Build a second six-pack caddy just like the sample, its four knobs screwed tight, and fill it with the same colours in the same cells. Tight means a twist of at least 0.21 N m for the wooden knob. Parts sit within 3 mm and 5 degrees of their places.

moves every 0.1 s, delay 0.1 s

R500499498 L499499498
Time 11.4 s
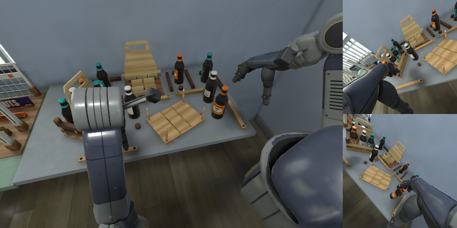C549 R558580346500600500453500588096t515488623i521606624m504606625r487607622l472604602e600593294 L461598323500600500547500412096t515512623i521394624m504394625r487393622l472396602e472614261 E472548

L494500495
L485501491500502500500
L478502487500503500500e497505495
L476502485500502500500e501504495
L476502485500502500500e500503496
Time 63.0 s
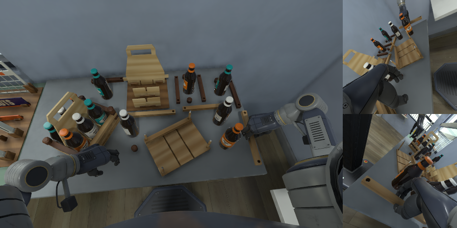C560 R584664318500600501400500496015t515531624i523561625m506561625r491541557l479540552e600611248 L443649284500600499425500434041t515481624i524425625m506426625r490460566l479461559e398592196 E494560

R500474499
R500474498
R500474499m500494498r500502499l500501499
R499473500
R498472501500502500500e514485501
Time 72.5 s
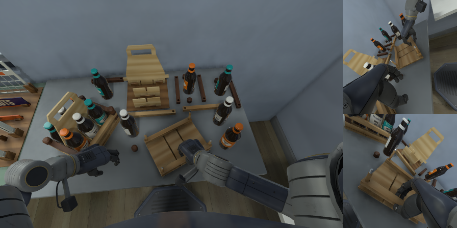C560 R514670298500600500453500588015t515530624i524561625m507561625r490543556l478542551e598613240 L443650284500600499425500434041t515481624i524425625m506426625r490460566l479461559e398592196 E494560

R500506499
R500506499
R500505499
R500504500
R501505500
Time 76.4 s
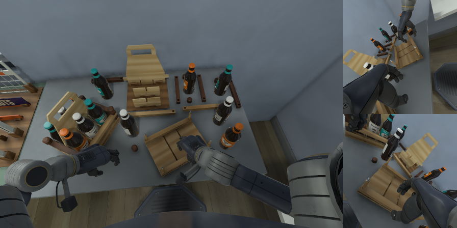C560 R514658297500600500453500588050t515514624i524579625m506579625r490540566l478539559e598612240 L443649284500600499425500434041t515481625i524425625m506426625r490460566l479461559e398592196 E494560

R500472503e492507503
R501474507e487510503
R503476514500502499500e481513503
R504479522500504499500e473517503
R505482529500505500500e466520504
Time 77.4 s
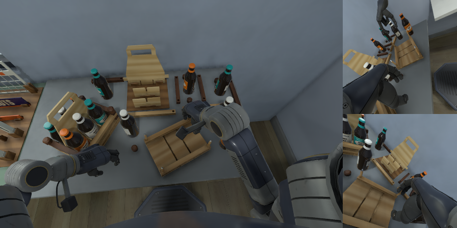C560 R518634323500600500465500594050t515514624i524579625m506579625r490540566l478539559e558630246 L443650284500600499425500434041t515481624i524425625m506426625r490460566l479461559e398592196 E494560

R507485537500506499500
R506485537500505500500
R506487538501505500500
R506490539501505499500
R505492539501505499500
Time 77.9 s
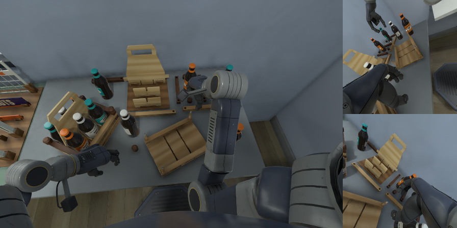C560 R521627344500600499475501597050t515514624i524579625m506579625r490540566l478539559e521624262 L443650284500600499425500434041t515481624i524425625m506426625r490460566l479461559e398592196 E494560

R504494538501504500500
R504496537501504500500e483484527
R503497535502504500500e487484525
R502498534502504500500
R502499533501504500500
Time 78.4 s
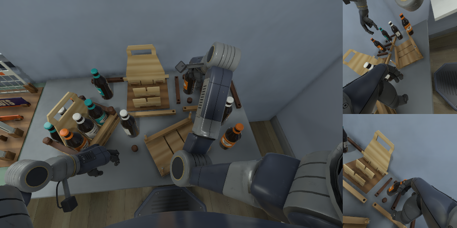C560 R523625364500600499482501598050t515514624i524579625m506579625r490540566l478539559e512614277 L443650283500600499425500434041t515481624i524425625m506426625r490460566l479461559e398592196 E494560

R502499532501504500500
R503499530501504500500
R502499528501504500500
R502499525501503500500
R501501523501502500500
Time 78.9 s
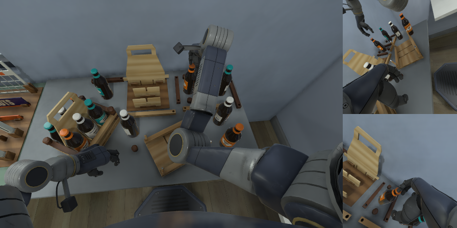C560 R524625381500600499488501599050t515514624i524579625m506579625r490540566l478539559e511607289 L443650283500600499425500434041t515481624i524425625m506426625r490460566l479461559e398592196 E494560

R500505523501502500500
R499508522
R499511520e501491511
R500508513e500494507
R500503504
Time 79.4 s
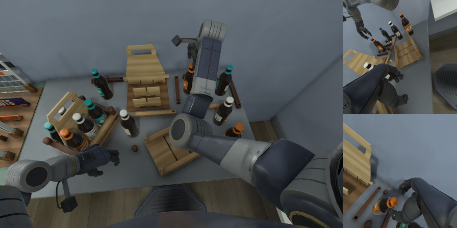C560 R523629392500600499490501599050t515514624i524579625m506579625r490540566l478539559e512603295 L443650283500600499425500434041t515481624i524425625m506426625r490460566l479461559e398592196 E494560

hold
R501499498500500500500
hold
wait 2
R501500499
R501502499
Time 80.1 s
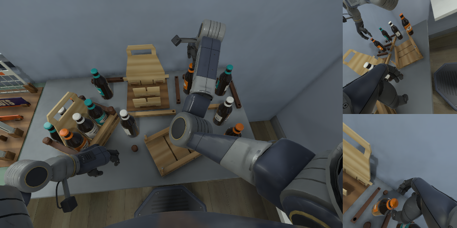C560 R523629392501600500490501600050t515514624i524579625m506579625r490540566l478539559e512603295 L443650283500600499425500434041t515481624i524425625m506426625r490460566l479461559e398592196 E494560

R501505498
R501506498
R501505499
R501505499
R502505498
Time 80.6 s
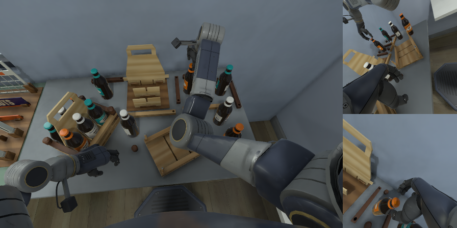C560 R523632392500600500490501599050t515514624i524579625m506579625r490540566l478539559e513604295 L443650283500600499425500434041t515481624i524425625m506426625r490460566l479461559e398592196 E494560

R501505498
R501505499
R501505499
R502505498501500501500
R501505498
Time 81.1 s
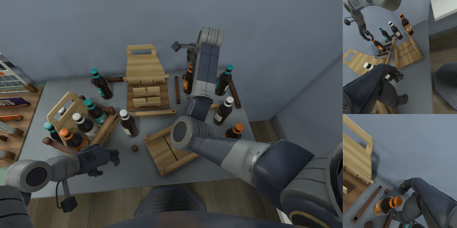C560 R523635392500600500490500600050t515514624i524579625m506579625r490540566l478539559e514605293 L443650283500600499425500434041t515481625i524425625m506426625r490460566l479461559e398592196 E494560

R501505499
R500505499
hold
hold
hold
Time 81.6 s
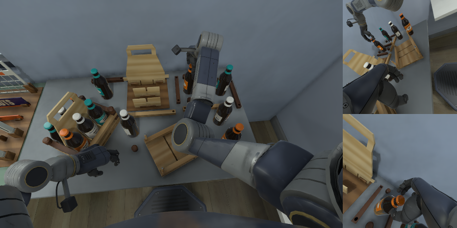C560 R523638392500600500490500599050t515514624i524579625m506579625r490540566l478539559e514606293 L443650283500600499425500434041t515481624i524425625m506426625r490460566l479461559e398592196 E494560

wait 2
R502499498
hold
R501499499
hold
R501499499
Rt500504500i500496500m500496500
Rt500505500i500495500
Rt500505500i500495500m500495500
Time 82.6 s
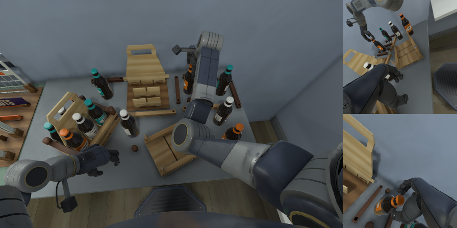C560 R523637391500600500490500599046t515516624i524577625m506577625r490540566l478539559e514606293 L443650283500600499425500434041t515481624i524425625m506426625r490460566l479461559e398592196 E494560

Rt500504500i500495500m500496500
Rt500504500i500495500m500496500
Rt500504500i500495500m500496500
Rt500504500i500495500m500496500
Rt500504500i500495500m500496500
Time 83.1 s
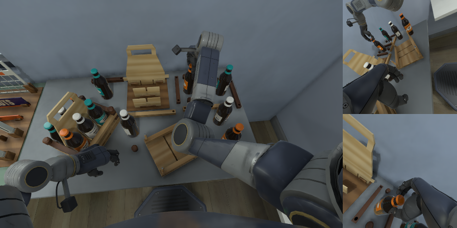C560 R523637391500600500490500599034t515522624i524570625m506572625r490540566l478539559e514606293 L443650283500600499425500434041t515481625i524425625m506426625r490460566l479461559e398592196 E494560

Rt500504500i500495500m500496500
Rt500505500i500495500m500496500
Rt500505500i500495500m500496500
Rt500505500i499500500m500495500
Rt500504499i499497499m500499499
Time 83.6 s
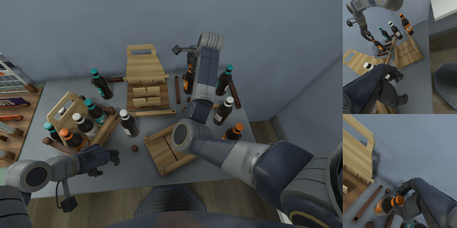C560 R523637392500600500490500599022t515528625i524563626m506565625r490540566l478539559e514606293 L443650283500600499425500434041t515481624i524425625m506426625r490460566l479461559e398592196 E494560

Rt501514496i498493498m500495498r500500498l500500498
Rt501518494i499490497m499492496r500500497l501500497
hold
Rt501517495i499489497m500490497r500500497l501501497
Ri498489497r500500497
Rm500491497l500500498
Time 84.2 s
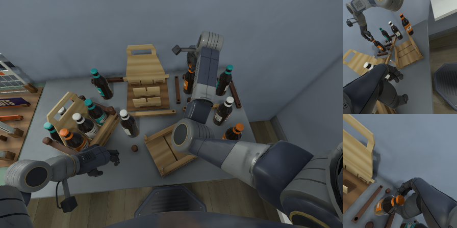C560 R523637391500600500490500599019t515530624i524563625m506565625r490540562l479540556e514606292 L443650283500600499425500434041t515481624i524425625m506426625r490460566l479461559e398592196 E494560

R501499499r500500497l500500498
R501495499
R501490499r500501497l500501498
R501484499t502519494l500501498
R501482499t503521493i498488496m500490496
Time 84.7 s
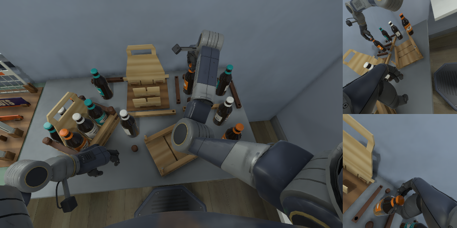C560 R523636391500600500490500599019t515530624i524562626m506565625r490540559l479540553e514606293 L443650283500600499425500434041t515481624i524425625m506426625r490460566l479461559e398592195 E494560

R501480498t503524491i498487495m499488495r499501498l500501499
R501480498t503525491
R500483499r500501499
R501487499r500502499
R501491499
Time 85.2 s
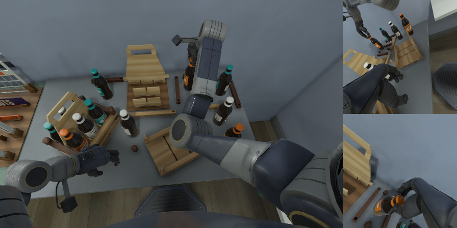C560 R523627391500600500490500599018t515530624i524562625m505564625r490542556l478542551e512603295 L443649283500600499425500434041t515481624i524425625m506426625r490460566l479461559e398592195 E494560

hold
hold
hold
R507497493
R512497488
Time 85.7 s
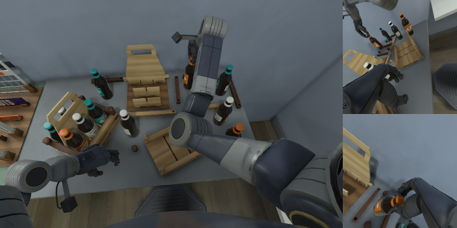C560 R523626391500600500490500599018t515530624i524562625m505564625r490543556l478542551e512603295 L443650283500600499425500434041t515481624i524425625m506426625r490460566l479461559e398592195 E494560

R515498486
R516499486e500504495
R516499486
R515499485
R516499484
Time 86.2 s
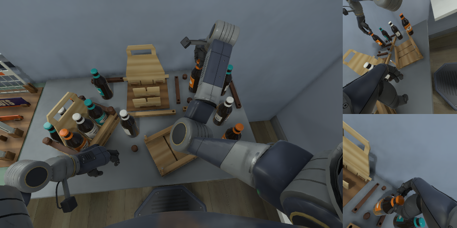C560 R531626384500600500490500599018t515530624i524562625m505564625r490543556l478542551e513607292 L443650283500600499425500434041t515481624i524425625m506426625r490460566l479461559e398592195 E494560

R517499483
R518498483
R518497482
R519498481
R520499481
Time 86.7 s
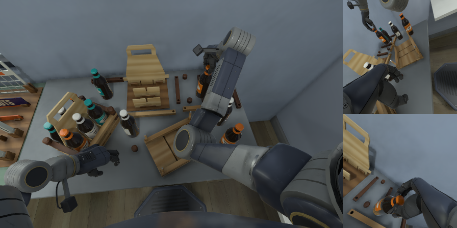C560 R540626375500600501490499599018t515530624i524562625m505564625r490543556l478542551e516611288 L443650283500600499425500434041t515481624i524425625m506426625r490460566l479461559e398592195 E494560

R522499483
R525498485
R528498488e506501505
R530498490e507499508
R531498492e510498510
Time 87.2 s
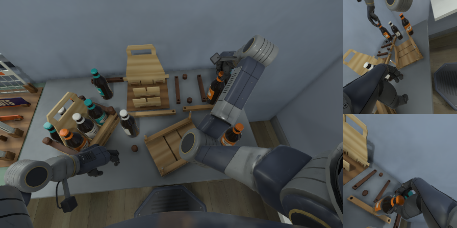C560 R552626368500600500490500599018t515530624i524562625m505564625r490543556l478542551e519613288 L443650283500600499425500434041t515481624i524425625m506426625r490460566l479461559e398592196 E494560

R531498493e511498510
R530498493e511498511
R529498493e511498511
R525498489e510500507
R522498484e508502502
